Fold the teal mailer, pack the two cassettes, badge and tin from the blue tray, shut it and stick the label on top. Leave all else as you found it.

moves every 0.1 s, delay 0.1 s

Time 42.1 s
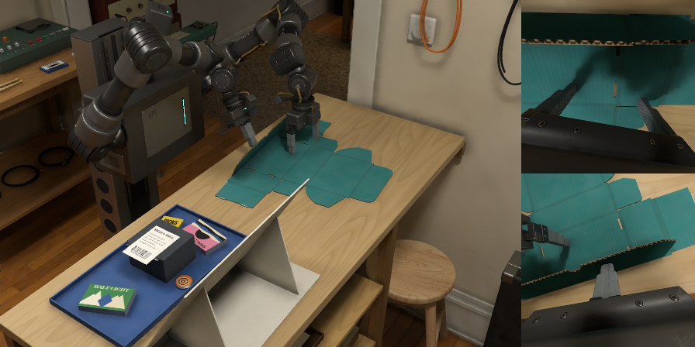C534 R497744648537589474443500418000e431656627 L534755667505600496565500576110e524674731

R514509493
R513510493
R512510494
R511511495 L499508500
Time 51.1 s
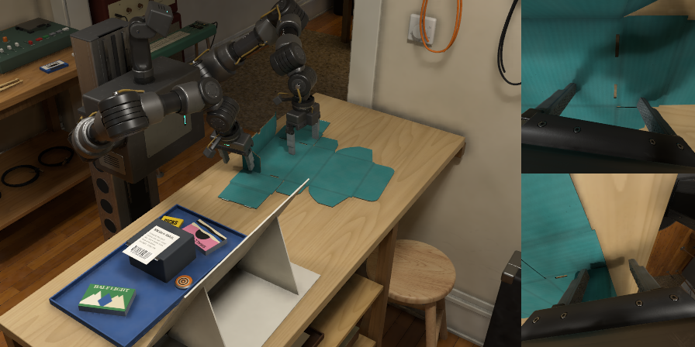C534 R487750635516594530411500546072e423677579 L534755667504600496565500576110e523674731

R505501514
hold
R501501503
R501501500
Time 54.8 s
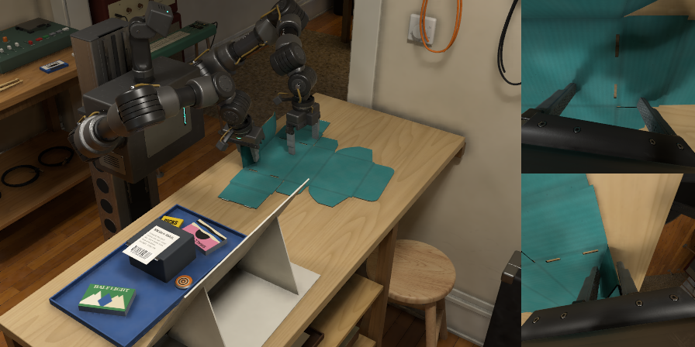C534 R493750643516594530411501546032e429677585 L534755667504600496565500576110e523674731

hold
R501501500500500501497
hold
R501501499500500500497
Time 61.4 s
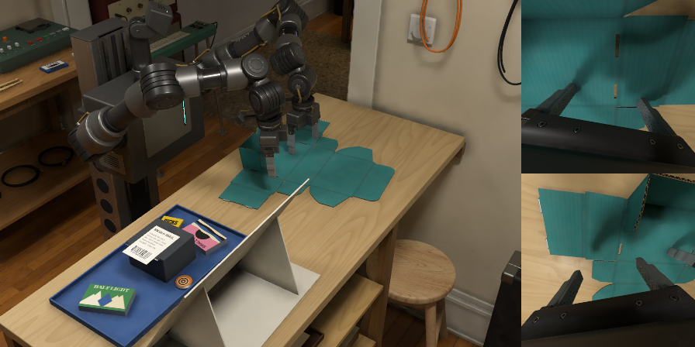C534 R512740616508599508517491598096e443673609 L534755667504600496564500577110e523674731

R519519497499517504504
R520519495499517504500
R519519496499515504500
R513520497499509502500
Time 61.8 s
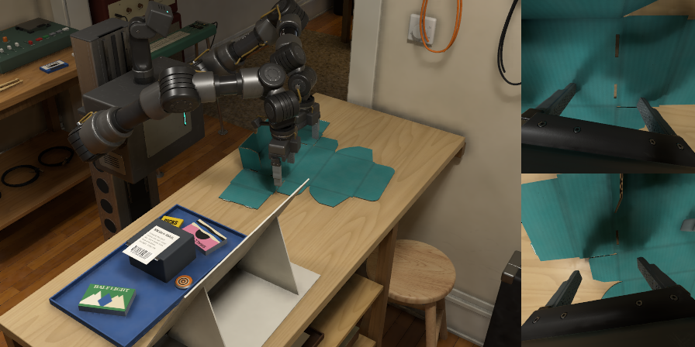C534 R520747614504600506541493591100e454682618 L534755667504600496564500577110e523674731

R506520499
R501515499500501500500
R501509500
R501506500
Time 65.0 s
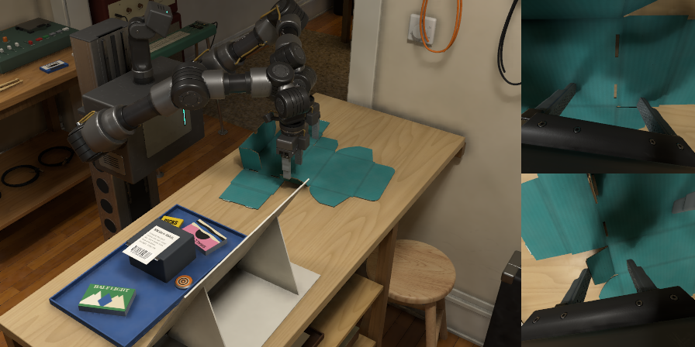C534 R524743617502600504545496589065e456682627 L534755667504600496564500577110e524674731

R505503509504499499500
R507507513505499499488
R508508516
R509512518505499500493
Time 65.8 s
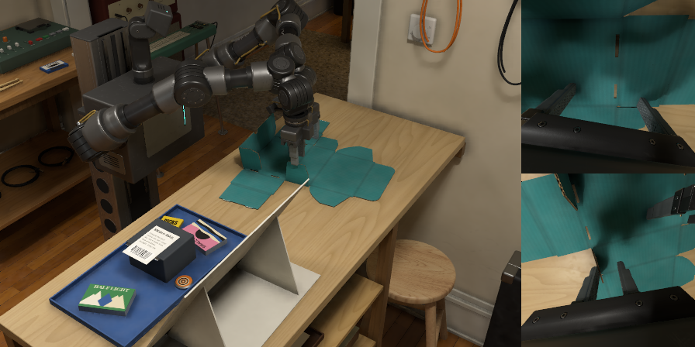C534 R528740626506599509544489589033e457683631 L534755667505600496564500577110e524674731

R507528512
R505530507502501501503 L500508500
R506520506
R504512507
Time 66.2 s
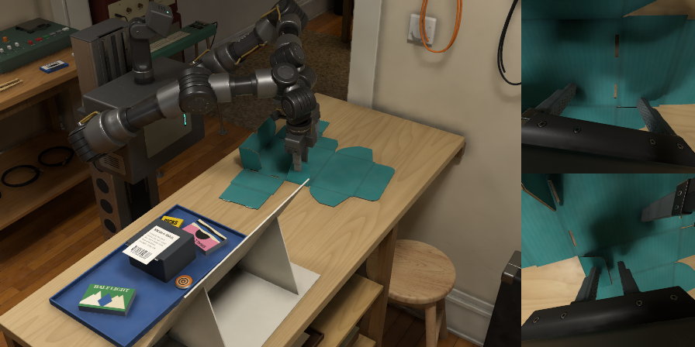C534 R530749630506599512545486588035e459688629 L534755667504600496565500576110e523674731

R503510506501499500497
R503509503501499500507
R502508502500500500500
R502506501
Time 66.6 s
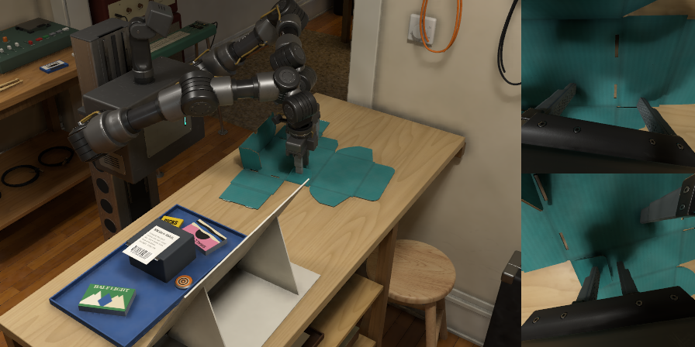C534 R531753631506599513544486589032e460689628 L534755667504600496565500576110e523674731

hold
hold
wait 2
R501494498
R500487495
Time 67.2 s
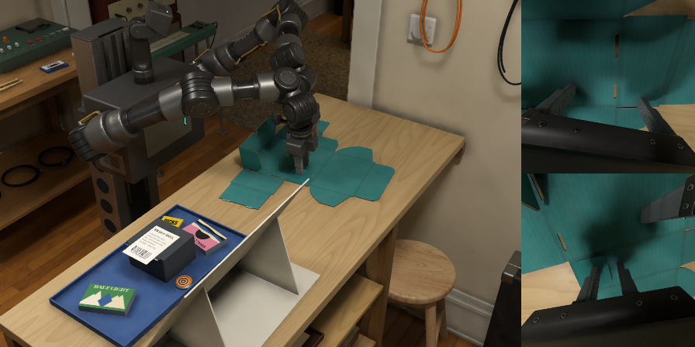C534 R531753632506599512545486588032e460689629 L534755667504600496565500576110e523674731

R498482491e492486496
R495483487500500500505
R493486483
R492489481
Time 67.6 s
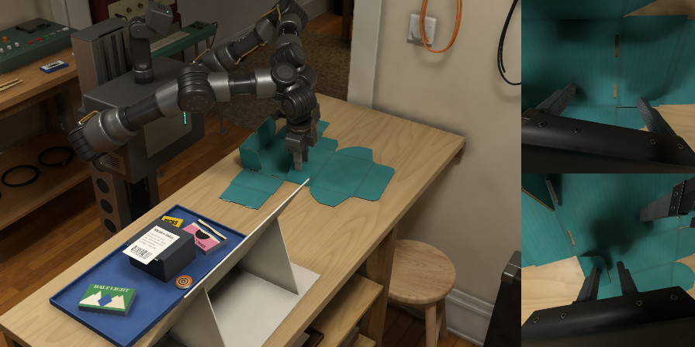C534 R530746628506599512545486588033e457684627 L534755667504600496565500576110e524674731

R491487478
R490483477
R493478484
R498475492
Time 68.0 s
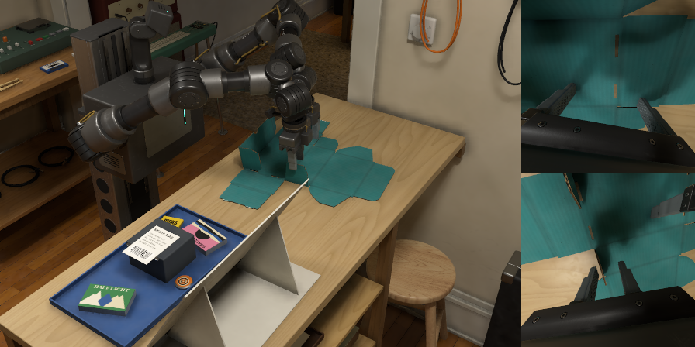C534 R525739620506599512545486588037e453679623 L534755667504600496565500576110e524674731

R501483498
hold
hold
hold
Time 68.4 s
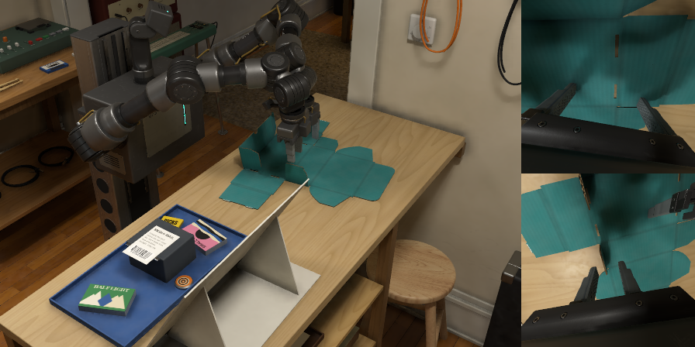C534 R525733619506599512545486588037e453678626 L534755667504600496565500576110e523674731

hold
hold
R500502499
hold
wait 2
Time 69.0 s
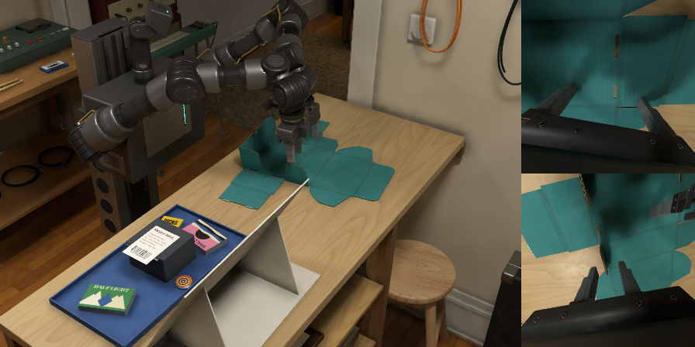C534 R525734619506599512545486588037e453678626 L534755667504600496565500576110e523674731

R500501500501508501503
R498500501501516502506
R497500501500520502500
R496500501500520503503e497496500
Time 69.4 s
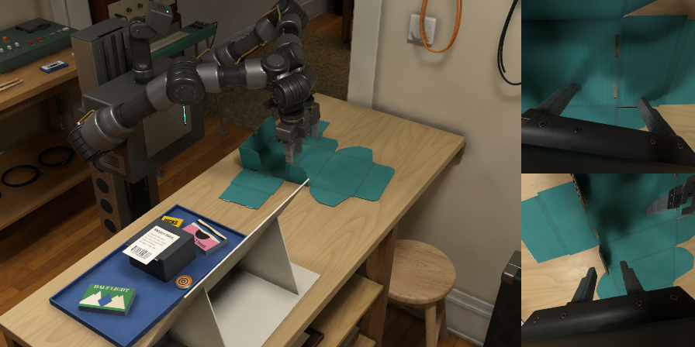C534 R524734619507599512557486581043e453678626 L534755667504600496565500576110e523674731

R496500501500520503500
R496500501500520503504
R497500501500520502500e497497499
R497500501501520502503e495494496
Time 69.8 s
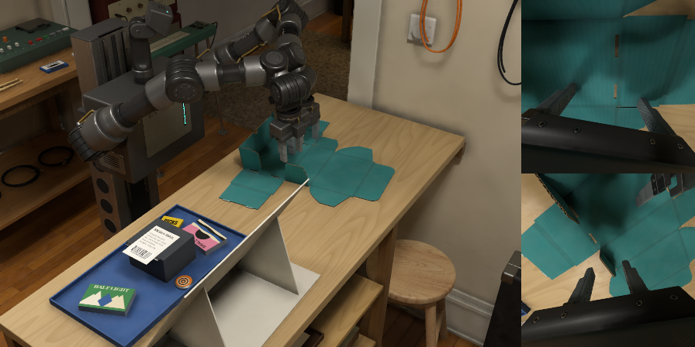C534 R522733620506599510578489562050e452677626 L534755667504600496565500576110e523674731

R496500501501520502500
R496500501500520502504e496495498
R497500501500519503500
R497500501500520502503e495494498
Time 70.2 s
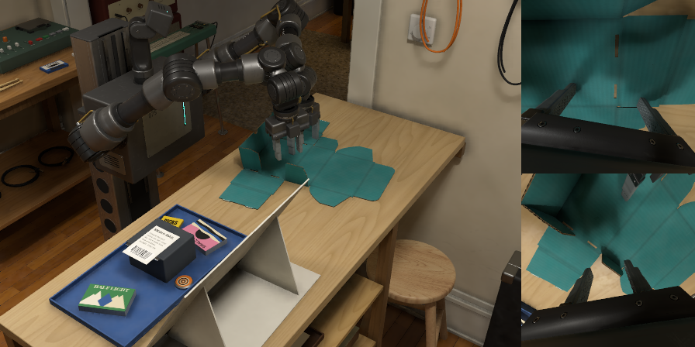C534 R520733621506599509592491538057e450675625 L534755667504600496565500576110e523674731

R497500501500520502500
R496500501501520502503e494494496 L500506500
R496500501501520502500 L500497500
R496500501500520502504 L500487500e492490501
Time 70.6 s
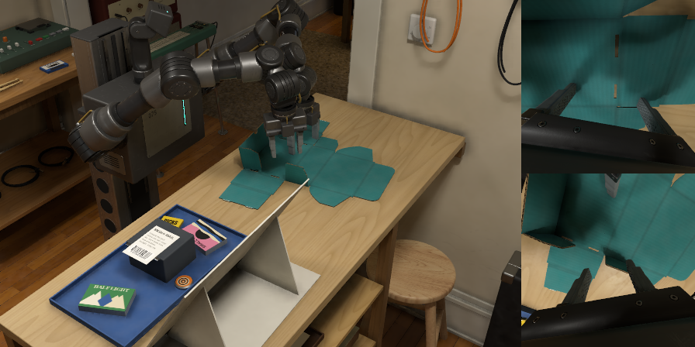C534 R519733621506600508599493510063e448673624 L534755667504600497565500576110e523674731

R496499502500519502500e497495498 L500477500
R496499503500520501503 L500474501500501500495
R495499502500520501500 L497476504
R496501502500520501503e496497498 L495479508500500500490
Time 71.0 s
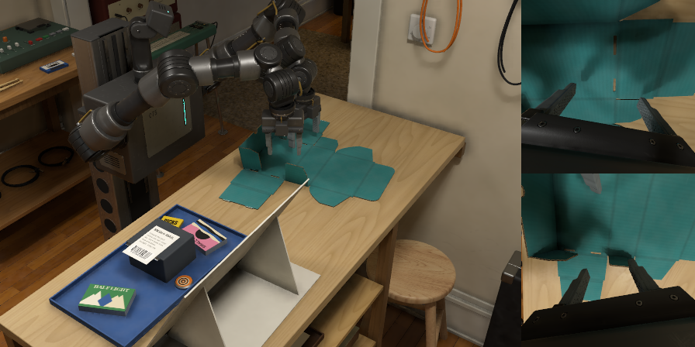C534 R517732622506600506598495482070e447672623 L534746668504600497566500576110e519669732

R496500502500520502500 L493479511
R495499502500520501504e495495498 L491478513500500500495
R495500502500520501500 L491477513e485483512
R495501501501519501503 L492479512500501500500e481481512
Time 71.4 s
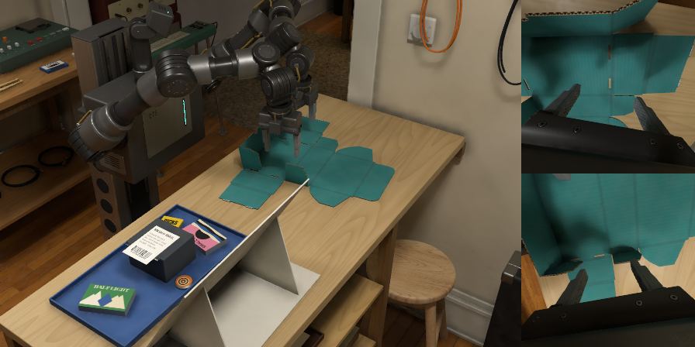C534 R516732623506600505589497455077e445670622 L531738672504600496566500576095e515664738

R496501502501519501500e497497497 L489486512499505500500
R496500502500520501503 L487494513498510499496
R496500502500520501500e495495498 L486498514497513499500
R496500502500520501504 L486499514497513499500
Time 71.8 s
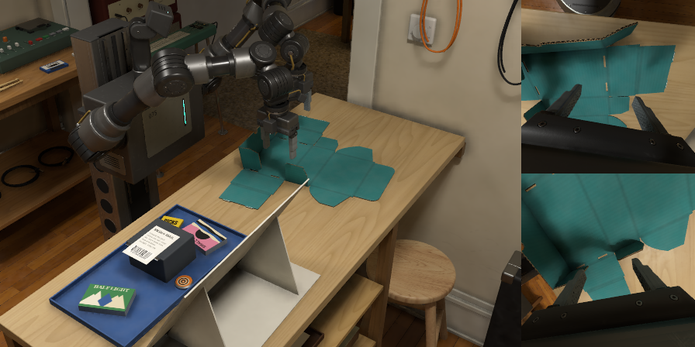C534 R514733624506600504573499432083e444669621 L527733678504600494572501569091e512660746

R495501501500520501500e496496498 L486499513497513500500
R495501502500520501503 L486499512497513500495
R496501502500520501500e496497497 L486499513497513500500
R496501502500520500504 L486499513497513499500
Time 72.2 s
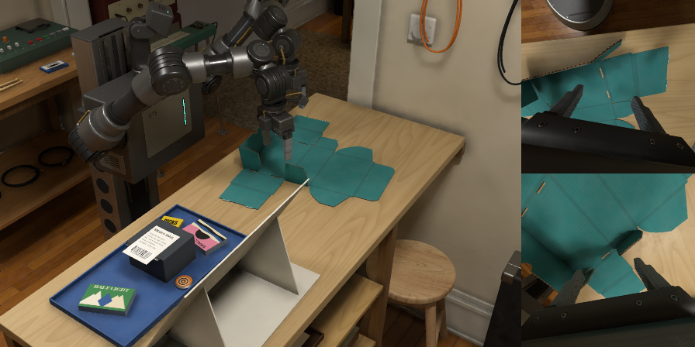C534 R512733624505600502551499414090e443668620 L522732683503599489584503555086e512661756

R495501501500520500500e496497496 L486499513497513499500
R495501501501520501503 L486499513497513500496
R495500502501520501500e496497499 L486499513497513500500
R496500502500520500503 L486499514497514500500
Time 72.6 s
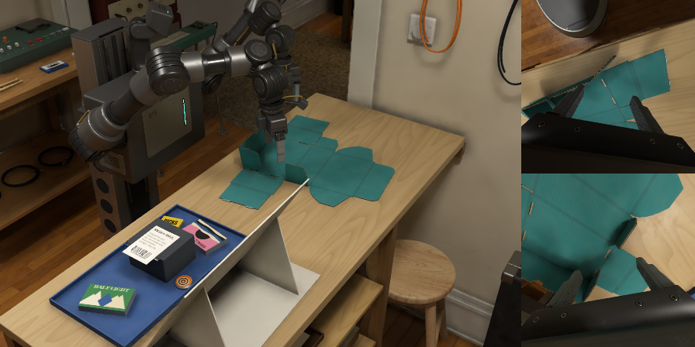C534 R510733625505600501524500403097e442667619 L516732689502599484592505538082e512663766

R495501502500519500500e495496498 L485498514497514499500
R495501502500520500504 L485499513497513499497e504511520
R495501501500520500500 L487501510497514499500
R496501501500520500503e497498497 L490504507497515500500
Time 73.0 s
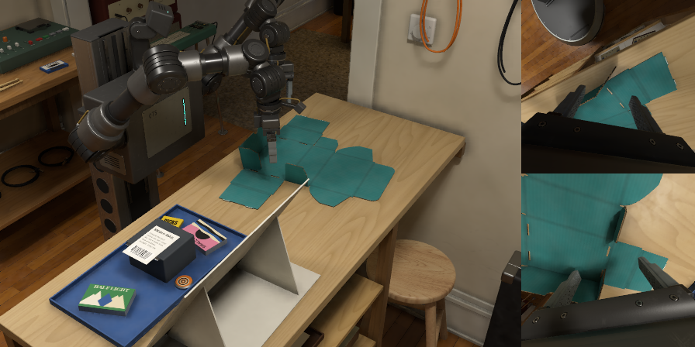C534 R509733626505600500496500400104e440666618 L510731694500598479598505519079e513667774

R496501502500520500500 L491505506497515500500
R495500502500520500503 L490504506497515500497
R495501502500520500500e497498498 L489504507496516499500
R496503501500519500500 L490504507496515499500
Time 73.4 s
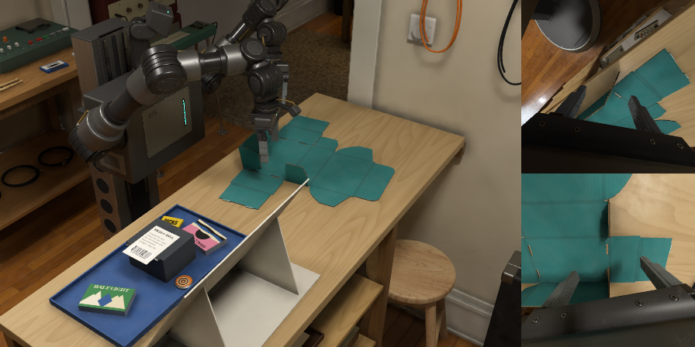C534 R507734627505600498468500405110e439666617 L507733697495597475600504498076e515671780

R497512500500512500500 L490504507497515499500
R499523501 L490504507497516499497
R500529499e506512485 L490504506497516500507
R501530500 L490505506496515500500
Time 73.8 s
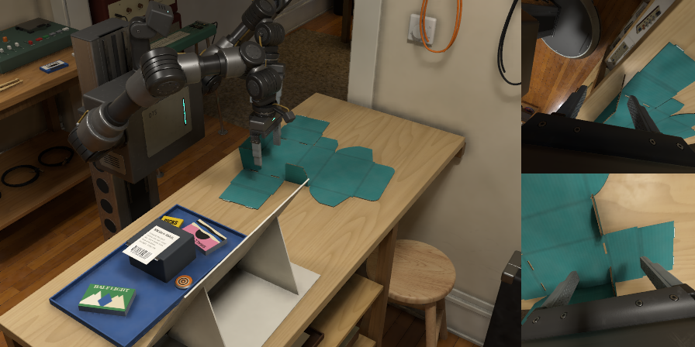C534 R506740627505600497455500411110e441669613 L503735700491596472597502475073e516675785

R500529501 L490504507496515499500
R500528501 L490505507496514499500
R500521500 L493511503498509500500
R500514499 L496518498500504500503
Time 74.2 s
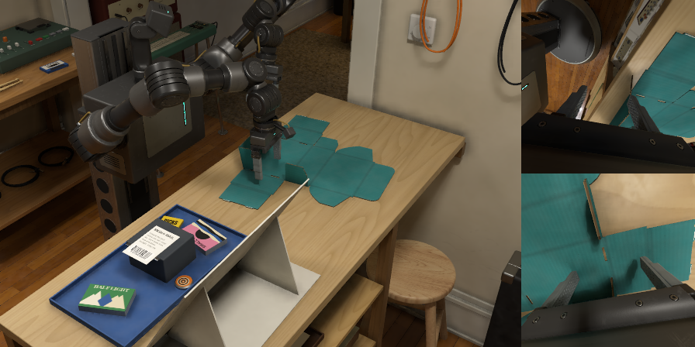C534 R506752627505600497455500411110e444674608 L499737703485594469590500457073e517680789

R500510500 L499522495e507503494
R499509500 L500522495500500500496
R499508500 L500524495
R501510499 L501526493
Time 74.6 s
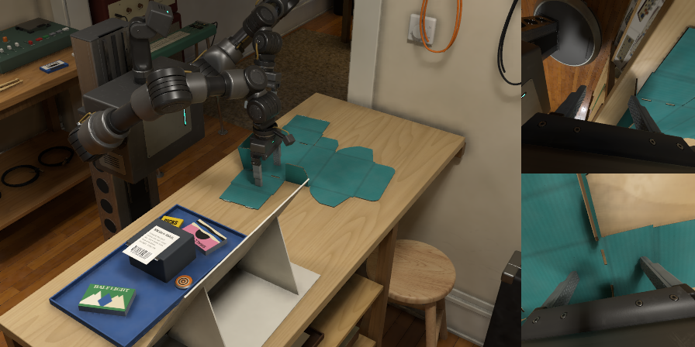C534 R506755627505600497455500411110e444676606 L498745702486594469589499455072e520681786

R501511499 L501514496
hold
hold
hold
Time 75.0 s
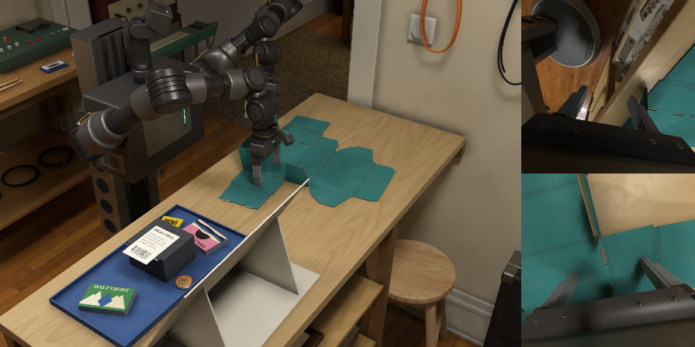C534 R506755627505600498455500411110e444676606 L498750701485594469589500455072e522683785

hold
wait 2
L502500498
L503500498
L503501498
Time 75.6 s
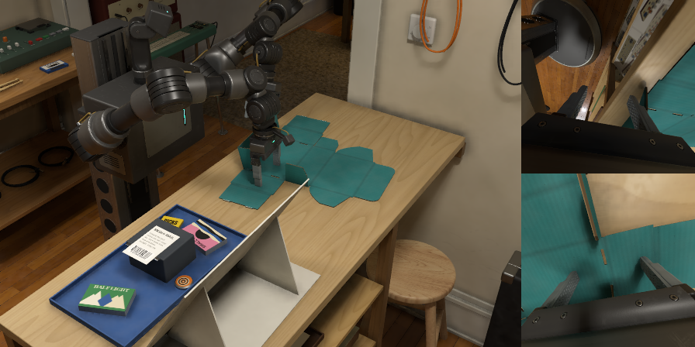C534 R506755627505600498455500411110e444676606 L498750700485594469589500455072e522683785

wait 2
L501500499
hold
L506500500
L514501501
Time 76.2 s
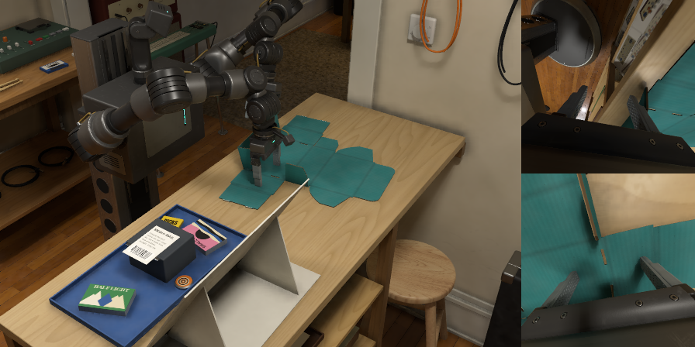C534 R506755627505600498455500411110e444676606 L499750700485594469589500455072e522683785

L520501501
L522501499
L520501495e502499496
L519501491
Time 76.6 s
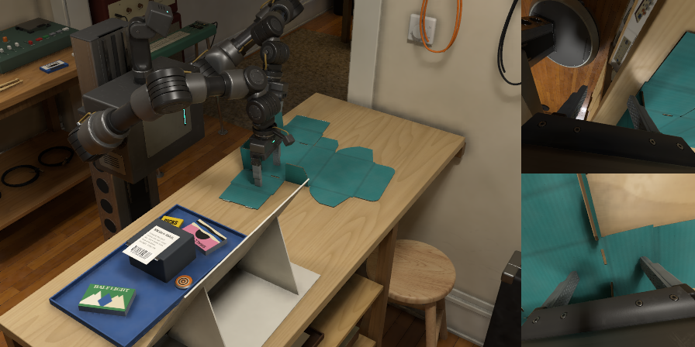C534 R506755627505600498455500411110e444676606 L506750700485594469589500455072e523685785

L517500487
L515500485
L511500483
L508501481
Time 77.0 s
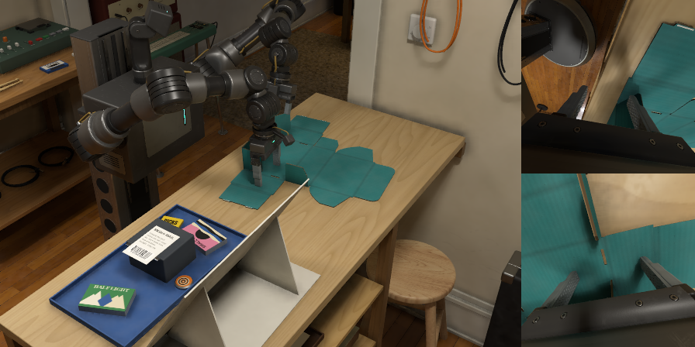C534 R506755627505600498455500411110e444676606 L512750695485594470589500455072e525683779

L505501479
L501501479
L500501479
L501501479
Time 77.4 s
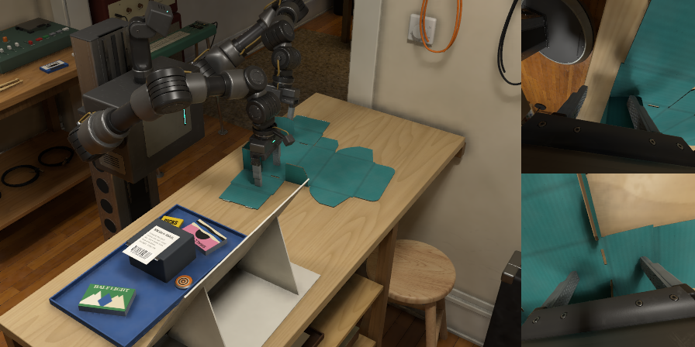C534 R506755627505600498455500411110e444676606 L512750687485594470589500455072e527681771

L500501480
L495500484
L493500487500500500492e498494488
L496500487
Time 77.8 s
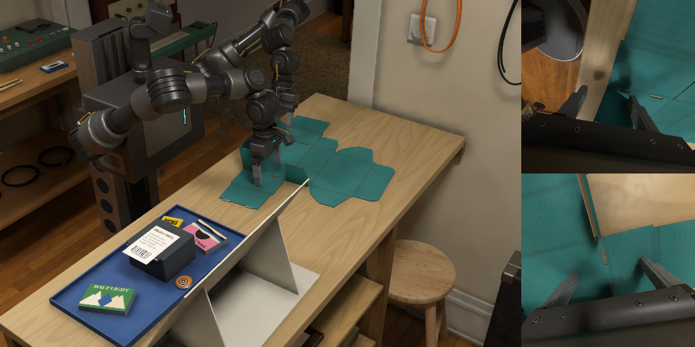C534 R506755627505600498455500411110e444676606 L511750681485594470589500455072e527679765

L499500486500500500484
L500500486
L500501489
L500501493
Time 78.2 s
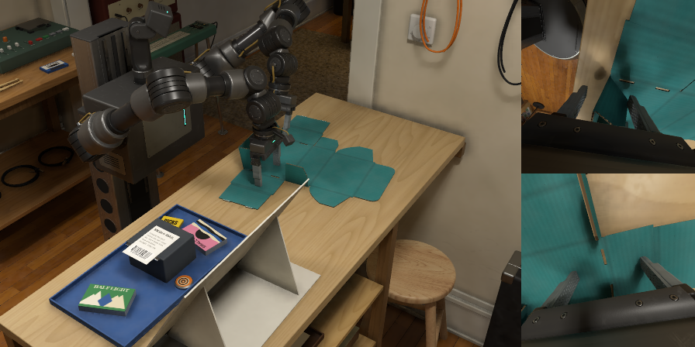C534 R506755627505600498455500411110e444676606 L509750676485594470590500455072e527678759

L501501497
hold
hold
hold
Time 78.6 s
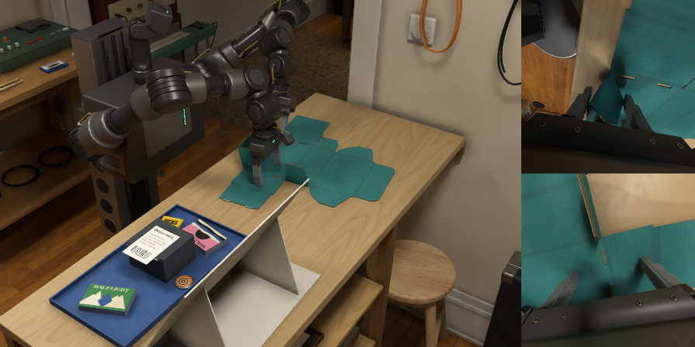C534 R506755627505600498455500411110e444676606 L509750675485594470590499455056e527678759

hold
hold
hold
L501502500
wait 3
L501501499500500501497
L501501499500500501508
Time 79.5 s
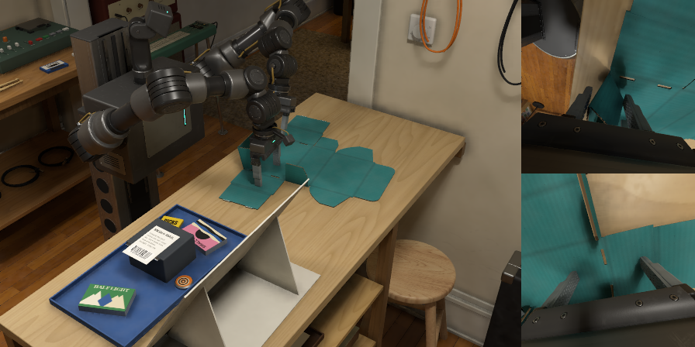C534 R506755627505600498455500411110e444676606 L509750675485594469590499455056e527678759

L501501499500500500497
hold
hold
L501500499500501501497
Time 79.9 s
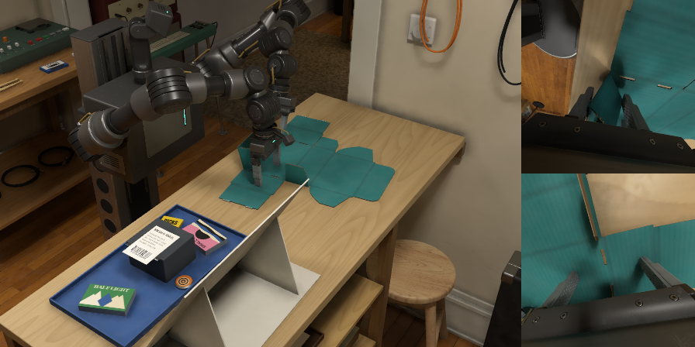C534 R506755627505600498455500411110e444676606 L509750675485594469590499456050e527678759

hold
L502501499500500500497
hold
L501501499500500500497
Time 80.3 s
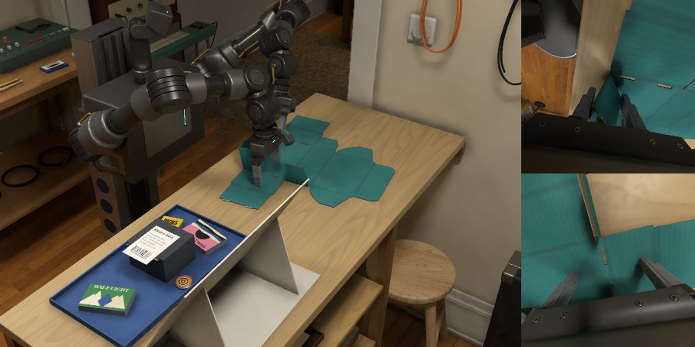C534 R506755627505600498455500411110e444676606 L509750675485594469589499455045e527678759

hold
L501501499500500501497
hold
L501501499501500500497
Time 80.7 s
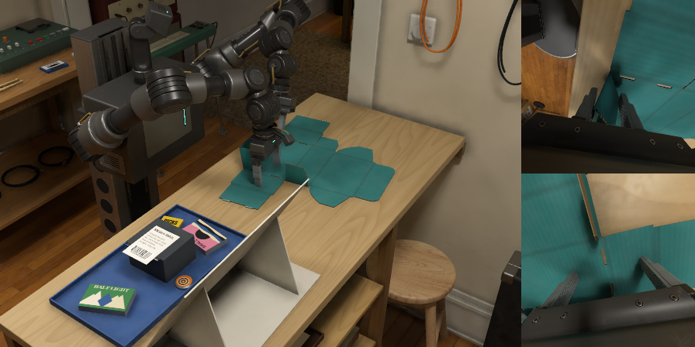C534 R506755627505600498455500411110e444676606 L509750675485594469589500455039e527679760

hold
L501501499500500500497
hold
L501501499500500500497
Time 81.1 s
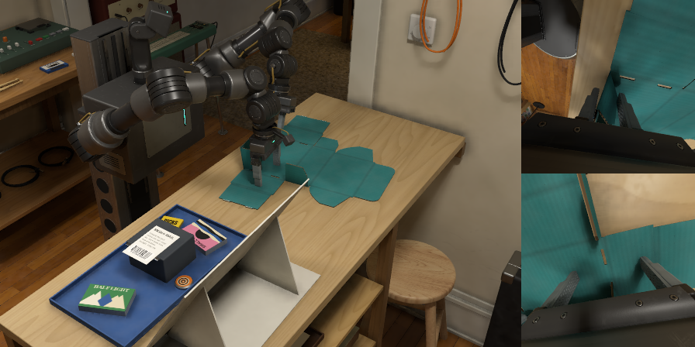C534 R506755627505600498455500411110e444676606 L509750675485594469589500455033e527678759

hold
L501501499500500501497
hold
L502501499500500500497
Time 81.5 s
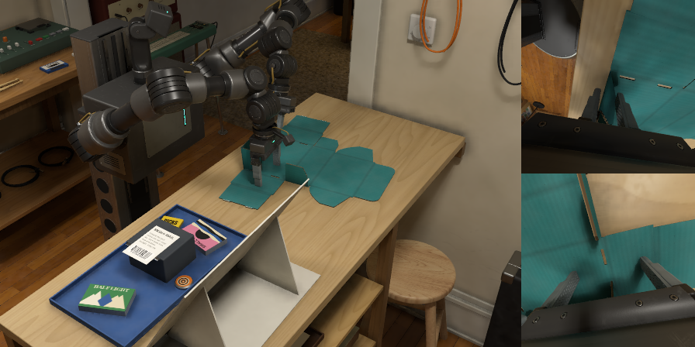C534 R506755627505600498455500411110e444676606 L509750675485594469589500455027e527679760

hold
L501501499501500500497
hold
L501501499500500501497
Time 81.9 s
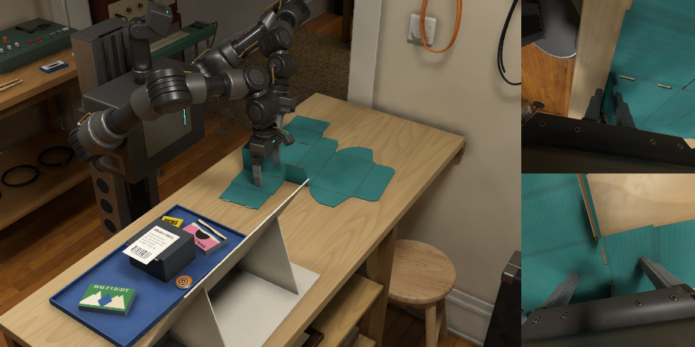C534 R506755627505600498455500411110e444676606 L509750675485594470589500455022e527678759

hold
L502501499500500500497
hold
L501501499500500500497
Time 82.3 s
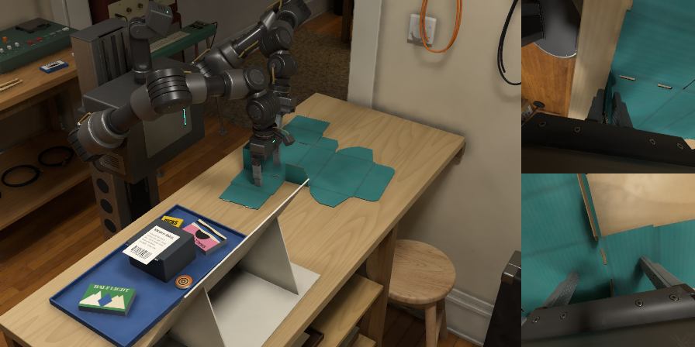C534 R506755627505600498455500411110e444676606 L509750675485594469589500455016e527678759

hold
L501501499500500500497
hold
L502501499500500500497
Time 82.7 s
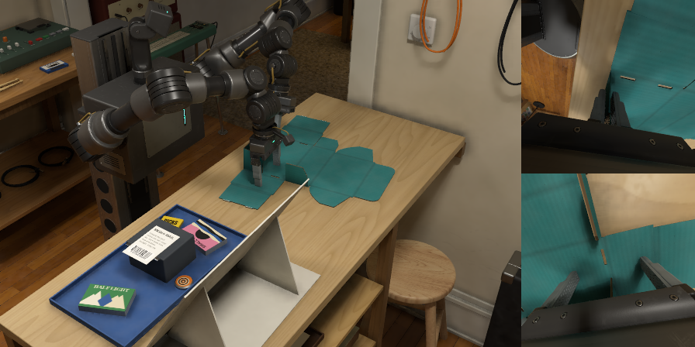C534 R506755627505600498455500411110e444676606 L509750675485594469589500455011e527678759

hold
hold
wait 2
L503501498500500500512
hold
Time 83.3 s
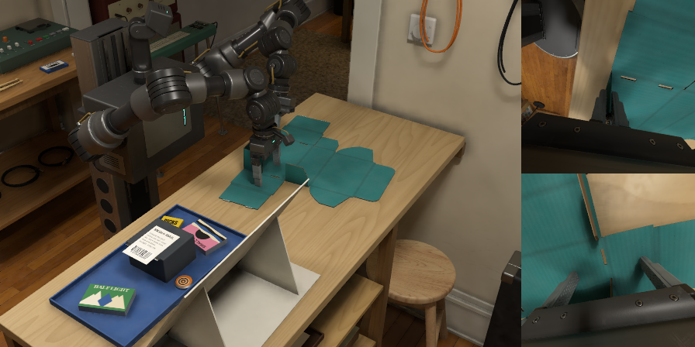C534 R506755627505600498455500411110e444676606 L509750675485594469589500455008e527679759

hold
hold
L501501499500500500520
hold
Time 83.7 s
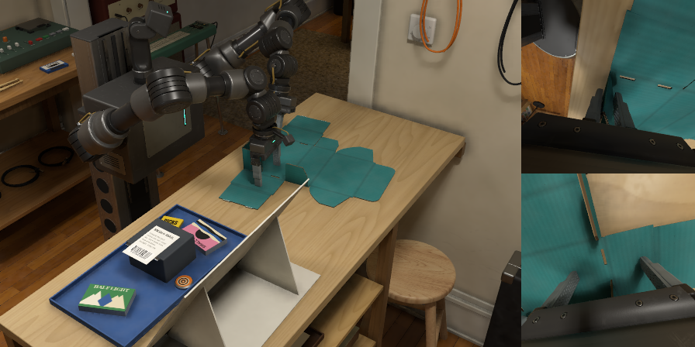C534 R506755627505600498455500411110e444676606 L509750675485594469590500455035e527679759

hold
hold
L502501502500500500516
L503501508
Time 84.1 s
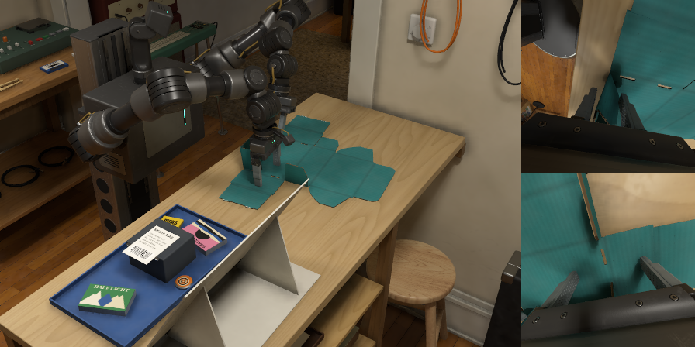C534 R506755627505600498455500411110e444676606 L509750675485594469590499455055e527679760

L504502513500500500518
L504502515
L507502515e498502516
L510501516
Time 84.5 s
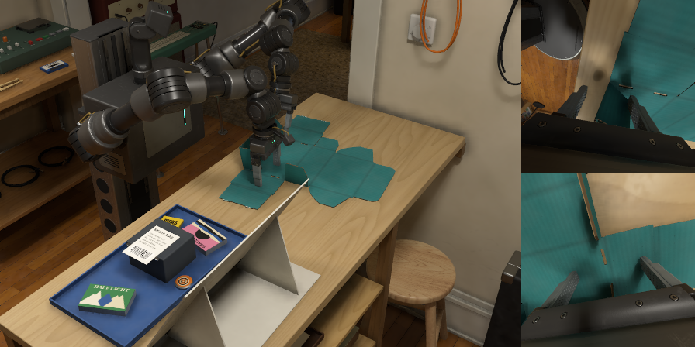C534 R506755627505600498455500411110e444676606 L511750681485594469590499455073e527680766

L509501520
L503501525
L498501522
R501510499500500500500 L498501512
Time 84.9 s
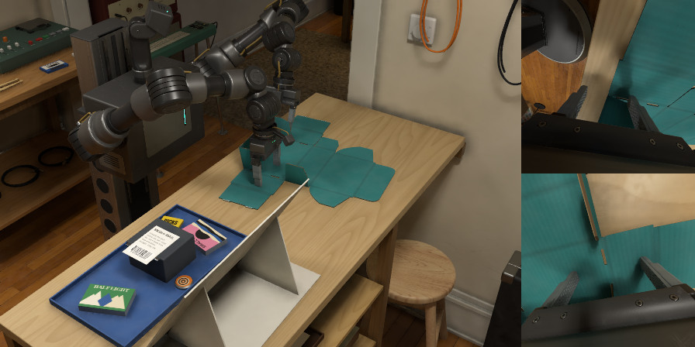C534 R506755627505600498455500411110e444676606 L513750690485594469590499455073e526683775

hold
hold
hold
L503492503501506499500
L505484507501511498504
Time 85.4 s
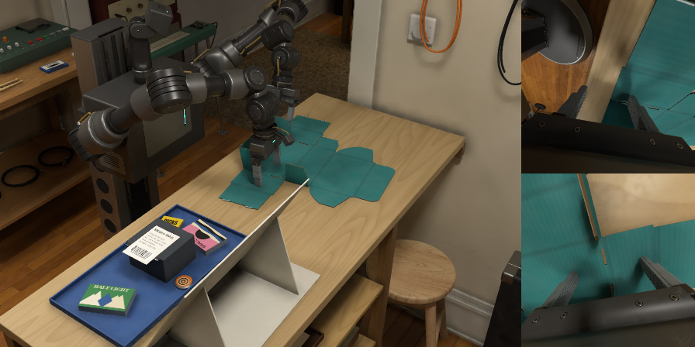C534 R506755627505600498455500411110e444676606 L513750691485594469589499455073e526682776

L505480507501513497500
L505481507501514497500e490487501
L505481507501514497500
L506481507501513497500
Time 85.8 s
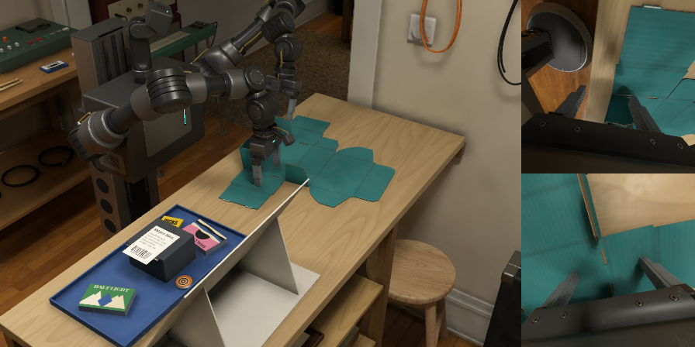C534 R506755627505600498455500411110e444676606 L514742694484595473579496439077e522678778

L505481508501513497500
L506482506501514497500
L511489499501515496505
L516497490502516496504
